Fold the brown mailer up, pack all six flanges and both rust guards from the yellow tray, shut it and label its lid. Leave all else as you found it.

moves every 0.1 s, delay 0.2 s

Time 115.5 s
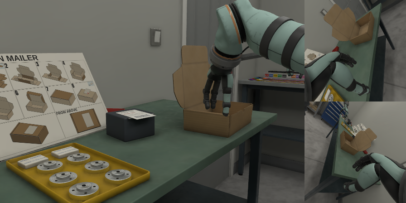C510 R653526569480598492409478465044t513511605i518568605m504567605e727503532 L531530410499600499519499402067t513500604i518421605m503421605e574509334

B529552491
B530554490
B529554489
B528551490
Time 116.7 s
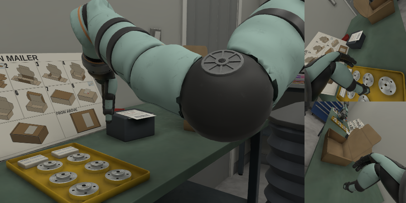C510 R606525551481598494407480471044t513511605i518568605m504567605e683503510 L474532400500600499513499401067t513500604i518421605m503421605e518509322

hold
hold
hold
hold
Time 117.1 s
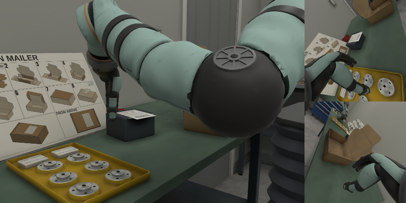C510 R607526551480598493407479471044t513511605i518568605m504567605e683503511 L475531400500600499513499401067t513500604i518421605m503421605e518509322

hold
hold
L502506497500502500500
L503516494500505500500
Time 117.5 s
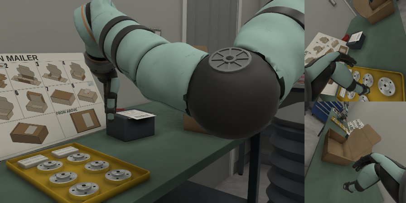C510 R607525551480598494407479471044t513511605i518568605m504567605e683503511 L475531400500600499513499401067t513500604i518421605m503421605e518509322

L506529490500510500500
L509538487501513500500
L509532489501511500500e516517503
L506520493500507500500e509511503
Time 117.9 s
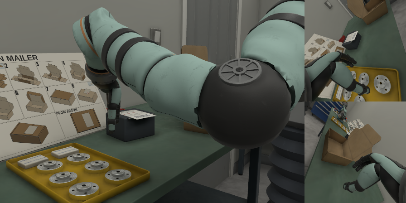C510 R607525551480598493407479471044t513511605i518568605m504567605e683503511 L477541397500600500502500400067t513500604i518421605m503421605e523515322

L503509497e503505502
L501502499500501500500
L501498499
hold
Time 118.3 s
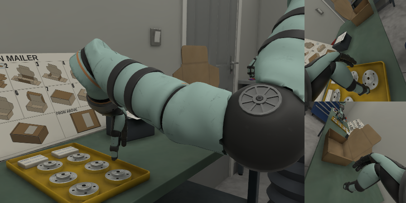C510 R607525551480598494407479471044t513511605i518568605m504567605e683504511 L479549395500600500493500400067t513500604i518421605m503421605e526518323

L501499499
L500507499
L500515500
L500520500
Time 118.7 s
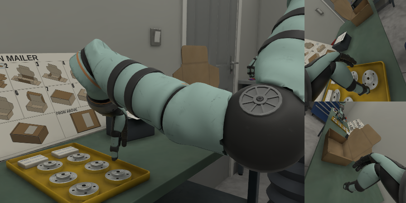C510 R607525551480598494407479471044t513511605i518568605m504567605e683503511 L479549395500600500492500400067t513500604i518421605m503421605e526518323

L501521500
L502518500
L501513499
L500509499
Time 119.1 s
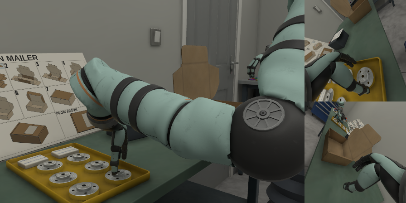C510 R607525551480598493407479471044t513511605i518568605m504567605e683503511 L479559395500600500492500400067t513500604i518421605m503421605e529523326

L500506499e503505505
L501503499
hold
hold
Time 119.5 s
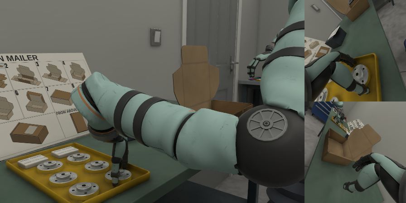C510 R607525551480598494407479471044t513511605i518568605m504567605e683503511 L479563395500600500492500400067t513500604i518421605m503421605e531525327

Lt500494500i500505500m500506500
Lt500489500i500511500m500512500
Lt500488500i500511500m500512500
Lt500501500i500511500m500512500
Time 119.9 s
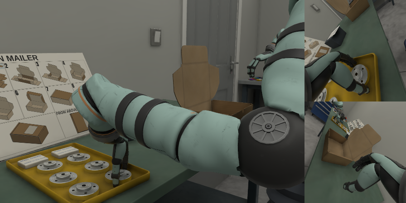C510 R607525551480598493407479471044t513511605i518568605m504567605e683503511 L479563395500600500493500400058t513496605i518426605m503426605e531525327

Lt500495500i500502500m500501500
Lt501481498i500509499m500504499
Lt502465493i500515497m500506498
L500499499t503463492i499519497m500510498
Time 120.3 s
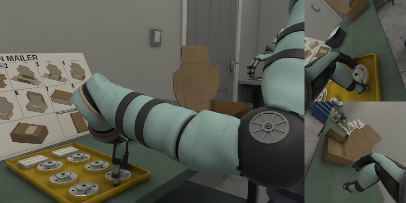C510 R607525551480598493407479471044t513511605i518568605m504567605e683503511 L479563395500600500493500400051t513494605i518431605m503431605e531525327

Lt503464491i499523496m501513498
Li499524495m501514497
hold
hold
hold
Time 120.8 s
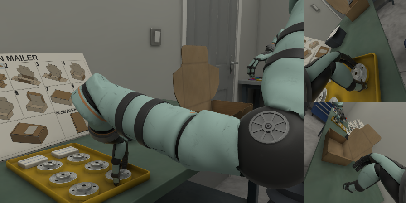C510 R607525551480598493407479471044t513511605i518568605m504567605e683503511 L479563395500600500493500400048t513492605i518431605m503431605e531525327

L501497499
L501494500
L501485500
L501475500
L503465503
L506460508e486485495
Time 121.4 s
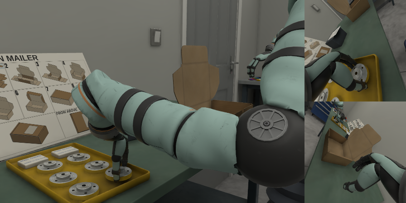C510 R607525551480598494407479471044t513511605i518568605m504567605e683503511 L479561395500600500493500400048t513492605i518431605m503431605e530523326

L515467521500499500500e487492502
L525478535500498500500e489499510
L532486544500497499500e490505518
L536491549500497499500e490510525
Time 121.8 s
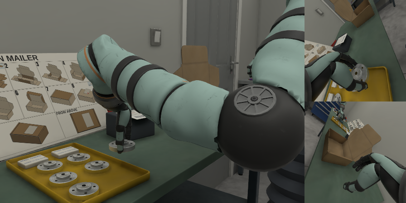C510 R607525551480598494407479471044t513511605i518568605m504567605e683503511 L482546400500600500493500400048t513492605i518431605m503431605e525518324

L537494550501497500500e490513531
L537494550501496500500e490514536
L538494551501496500500e491514542
L538494550501497500500e494514547
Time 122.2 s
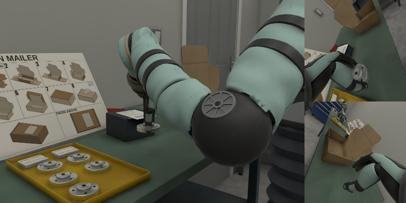C510 R607526551480598493407479471044t513511605i518568605m504567605e683503511 L497543421500600499498499400048t513492605i518431605m503431605e520521334

L537493550501497500500e497513551
L537492550501497500500e500511554
L536494550501497500500e504509556
L534496551501497500500e508506556
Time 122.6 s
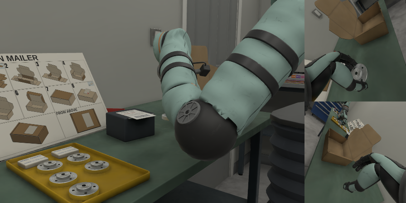C510 R607525551480598494407479471044t513511605i518568605m504567605e683503511 L512541443500600499504499400048t513492605i518431605m503431605e517527355

L534496552501497500500e513504557
L534497552501497500500
L534499553501497500500
L534499553501498500500e513488552
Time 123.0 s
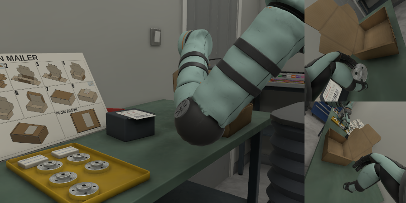C510 R607525551480598494407479471044t513511605i518568605m504567605e683503511 L527539466500600499509499400048t513492605i518431605m503431605e519530379

L534498553501498500500e499474550
L533498552501498500500e492462549
L530500552501498500500e499459550
L529501553501497499500e517467548
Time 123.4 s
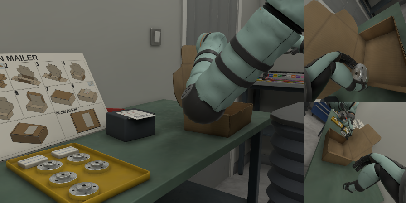C510 R607526552480598494407479471044t513511605i518568605m504567605e683503511 L544540493500600499513499401048t513492605i518431605m503431605e522519408

L529502550502497499500e531476544
L528506544502498500500e532476538
L521518531e522476528
L512529518e514481520
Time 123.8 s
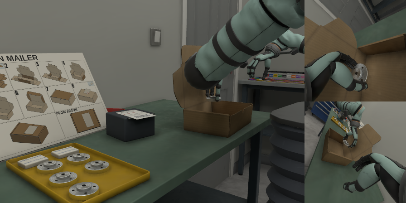C510 R607526552480598493407479471044t513511605i518568605m504567605e683503511 L554541514501600499517499401048t513492605i518431605m503431605e529509424

L504534508e509488511
L499535501e507495506
L498527498e506497504
L499516498e505496504
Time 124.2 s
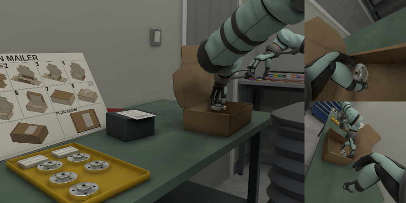C510 R607526552480598493407479471044t513511605i518568605m504567605e683503511 L561556524500600499518499402048t513492605i518431605m503431605e537501433

L500508498500499500500e504495504
L500503498e503496503
Le502498502
L499499498
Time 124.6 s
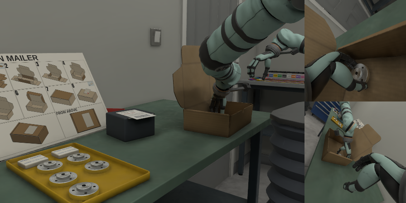C510 R607526551480598493407479471044t513511605i518568605m504567605e683503511 L560563524500600500518500402048t513492605i518431605m503431605e538499434

hold
L500498498
L500499498t502472494i499518497m500510498
Lt500490500i500506500m500503500
Lt500501500i500499500m500499500
Lt500501500i500499500m500499500
Lt500501500i500498500m500498500
Lt500502500i500498500m500498500
Lt500506499i500495500m500494500
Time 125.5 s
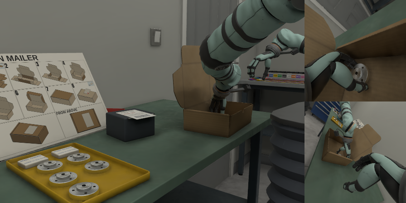C510 R607526551480598493407479471044t513511605i518568605m504567605e683503511 L560563524500600500519500402053t513494605i518429605m503429605e538499434

Lt500509500i500489500m500488500
Lt500506500i500488499m500487500
Lt500502500i500495500m500488500
L500498499i500502500
L500495499m500494499
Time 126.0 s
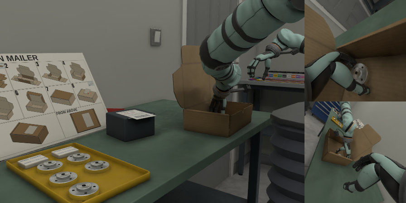C510 R607525551480598493407479471044t513511605i518568605m504567605e683503511 L560563524500600500519500402071t513502605i518417605m503419605e538499434

L499488499t500499500e496489503
L499473498m500499500
L498458496m500501500
L494456487500501500500m500504501
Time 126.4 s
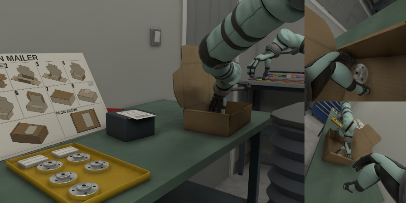C510 R607526552480598493407479471044t513511605i518568605m504567605e683503511 L560561524500600500519500402071t513501604i518420605m504414605e537497435

L487461476m500507500
L477474462500501500500
L469487450500502499500m500504500e450495464
L465494441499503499500
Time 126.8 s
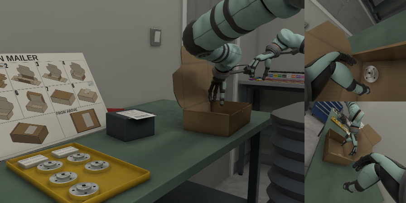C510 R607526552480598493407479471044t513511605i518568605m504567605e683503511 L556543517500600501518501402069t513501604i518421605m504418605e519490428

L464497436
L466496436499502500500
L468496438499503500500
L466497440498503500500
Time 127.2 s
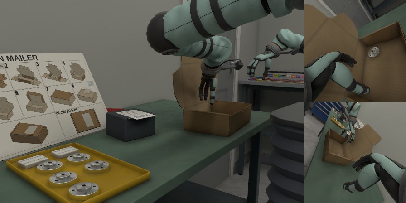C510 R607525551480598493407479471044t513511605i518568605m504567605e683503511 L541541492500600501515501401067t513500604i518421605m504421605e499488405

L464497441498502500500
L462500442499502500500
L461503444499503499500e490478435
L460504444499503499500
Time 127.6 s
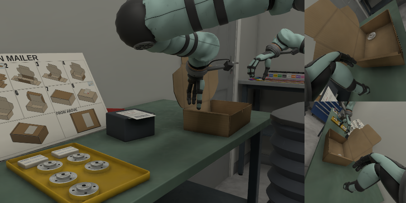C510 R607525551480598493407479471044t513511605i518568605m504567605e683503511 L526540466500600501511501401067t513500604i518421605m504421605e489484376

L460505444499502500500
L460505444499502500500
L460505445499503500500
L460506445499503500500
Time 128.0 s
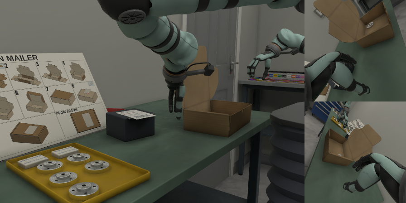C510 R607525551480598493407479471044t513511605i518568605m504567605e683503511 L509542442500600501507501400067t513500604i518421605m504421605e490472349

L461506444499502499500
L461506443499502499500
L460506443500503501500
L459505444500503501500
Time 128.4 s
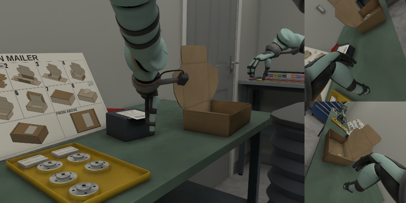C510 R607525551480598493407479471044t513511605i518568605m504567605e683503511 L494544420501600500503500400067t513500604i518421605m504421605e496462335

L459504445500503500500
L461503447500503500500
L464503451500503500500
L474502465
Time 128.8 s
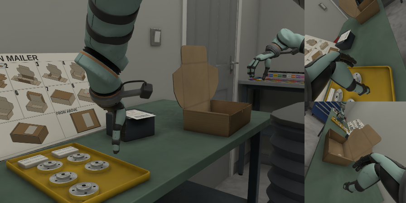C510 R607525551480598493407479471044t513511605i518568605m504567605e683504511 L474548393500600500499500400067t513500604i518421605m504421605e504456324

L485501479
L494500490
hold
hold
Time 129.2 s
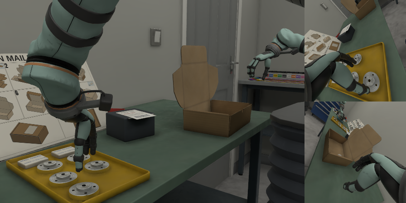C510 R607525551480598494407479471044t513511605i518568605m504567605e683504511 L464549379501600500497500400067t513500604i518421605m504421605e505459322

hold
hold
hold
Le502506496
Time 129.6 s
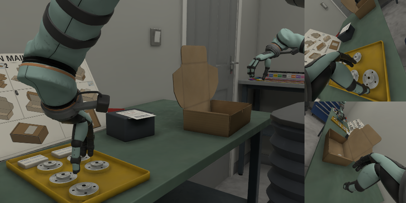C510 R607525551480598494407479471044t513511605i518568605m504567605e683503511 L464549379500600500497500400067t513500604i518421605m504421605e505459322

Le504513492
Le507515489
L501499499e506519490
Re499499501 Le508522489
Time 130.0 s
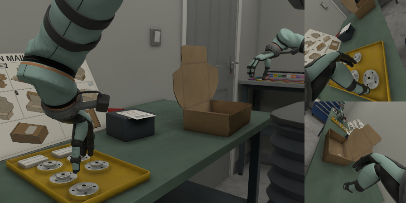C510 R607525551480598494407479471044t513511605i518568605m504567605e683503511 L464549379501600500497500400067t513500604i518421605m504421605e506461320

L501499500e511527487
Le513533487
Le513538490
Le515544493
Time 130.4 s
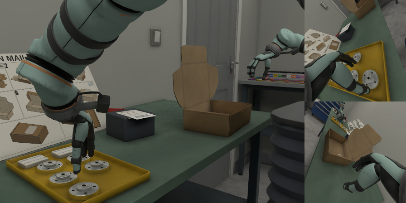C510 R607525551480598493407479471044t513511605i518568605m504567605e683503511 L464549379501600500497500400067t513500604i518421605m504421605e509471315

Le516548498
L500498500e516551505
Le516553512
Le515552519
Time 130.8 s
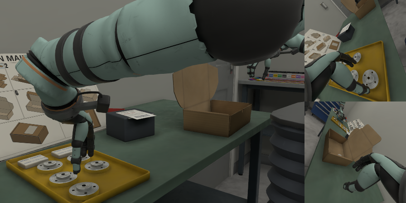C510 R607525551480598494407479471044t513511605i518568605m504567605e683503511 L464549379501600500497500400067t513500604i518421605m504421605e518495313

Le513550526
L501498501e511546533
Le509539535
Le504522523
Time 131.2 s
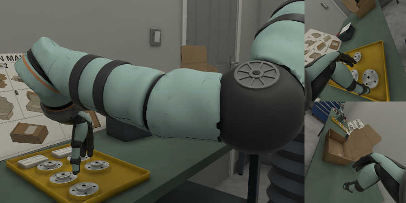C510 R607525551480598494407479471044t513511605i518568605m504567605e683503511 L464549379501600500498500400067t513500604i518421605m504421605e523512320

hold
L501498501
hold
hold
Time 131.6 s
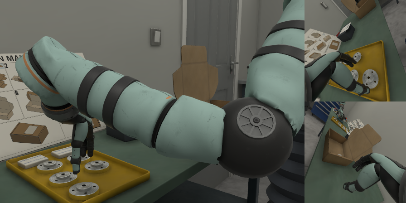C510 R607525551480598494407479471044t513511605i518568605m504567605e683503511 L464549379500600500497500400067t513500604i518421605m504421605e525523330

L501503500
L502511500
L503518499
L503522498
L502521498
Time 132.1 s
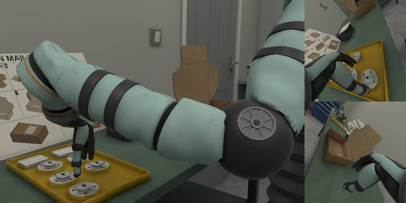C510 R607525551480598494407479471044t513511605i518568605m504567605e683503511 L464553379501600500497500400067t513500604i518421605m504421605e527525331

L501516499e505508510
L500511500
L500508500
L500504500
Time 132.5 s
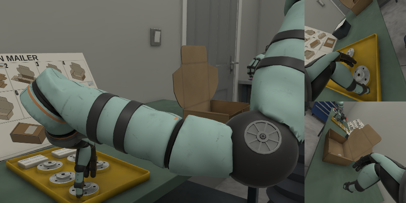C510 R607525551480598494407479471044t513511605i518568605m504567605e683503511 L465561379501600500497500400067t513500604i518421605m504421605e529528334

hold
L501499499
hold
Lt500499500m500501500
Lt500494500i500506500m500506500
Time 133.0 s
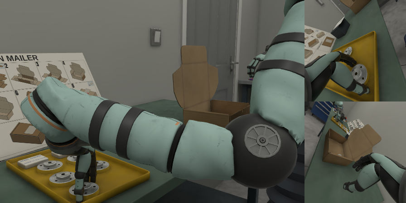C510 R607525551480598494407479471044t513511605i518568605m504567605e683503511 L465563379500600500497500400067t513500604i518421605m504421605e529528335

Lt500488500i500511500m500512500
Lt500488500i500511500m500512500
Lt500489500i500511500m500512500
Lt500499500i499500500m500501500
Lt501486499i499507499m500504499
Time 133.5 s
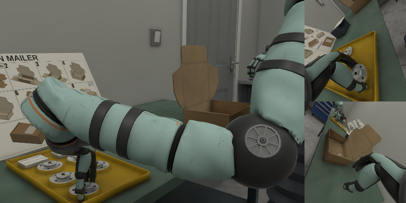C510 R607525551480598494407479471044t513511605i518568605m504567605e683503511 L465563379500600500497500400051t513493605i518430606m503430605e529528335

Lt502472495i499515498m500507498
Lt502464491i500521496m500511497
Lt502466492m500511498
Lt502465490i499523495m501514497
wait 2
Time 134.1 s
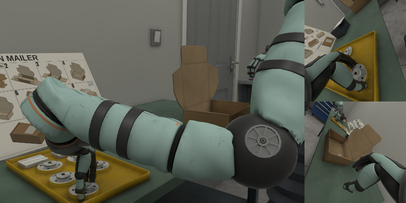C510 R607525551480598494407479471044t513511605i518568605m504567605e683503511 L465563379500600500497500400048t513491605i518431605m503430605e529528335

hold
L500497499
L500494499
L501485500
L501476500
L503466502
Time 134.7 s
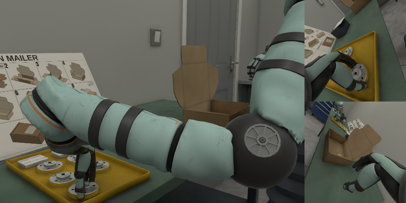C510 R607525551480598494407479471044t513511605i518568605m504567605e683503511 L464562379500600500497500400048t513491604i518431605m503430605e529528334

L507461507
L516467519e497494494
L524477531501499500500e501503502
L530487541501498500500e504508508
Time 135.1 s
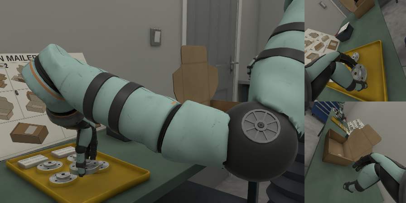C510 R607525551480598494407479471044t513511605i518568605m504567605e683503511 L466550380500600499497499400048t513491604i518431605m503430605e526523329

L533493547500497500500e504511514
L536494549e503512517
L538494548501498499500e501512519
L537495548501498499500e500512523
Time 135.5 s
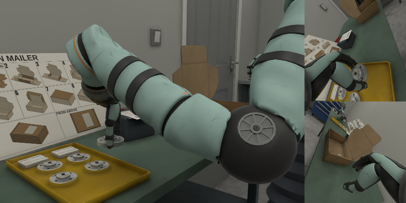C510 R607525551480598494407479471044t513511605i518568605m504567605e683503511 L479543400500600499501499400048t513491604i518431605m503430605e528527334

L537496548501498500500e500512527
L538496549501498500500e500511531
L539495550501497500500e500511535
L539495550e501511540
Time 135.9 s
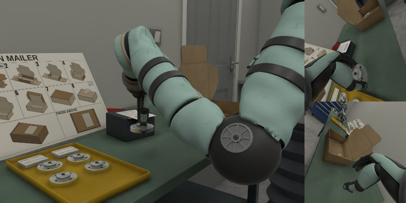C510 R607525551480598494407479471044t513511605i518568605m504567605e683503511 L495542422500600499504499400048t513491604i518431605m503430605e527532346

L537496549501498499500e502510543
L536494549501498499500e504507545
L535493548501498500500e506505547
L536493549501498500500e509502549
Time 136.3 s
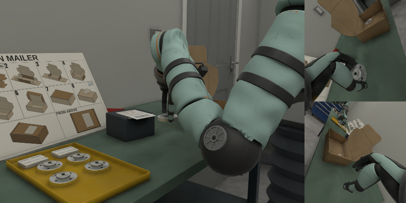C510 R607526551480598493407479471044t513511605i518568605m504567605e683503511 L510541441500600499507499400048t513491604i518431605m503430605e527535359

L537494550501498500500e511500550
L538495548501498500500e504493544
L539496545501498500500e493486539
L540498543501498500500e491482538
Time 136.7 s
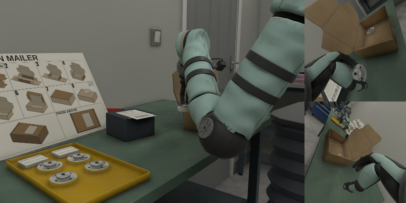C510 R607526551480598493407479471044t513511605i518568605m504567605e683503511 L527539466500600499511499401048t513491604i518431605m503430605e530535385

L541500542501498500500e489477540
L542500542501498500500e486469543
L542501542501498500500e488463546
L542501543501497499500e500463548
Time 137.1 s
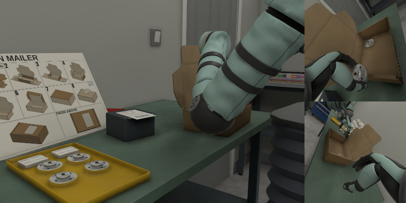C510 R607525551480598494407479471044t513511605i518568605m504567605e683503511 L545540486500600499514499401048t513491604i518431605m503430605e525525403

L542501542501497499500e519473545
L541503539e530481539
L537508534501499500500e526477534
L525520524501499500500e514475526
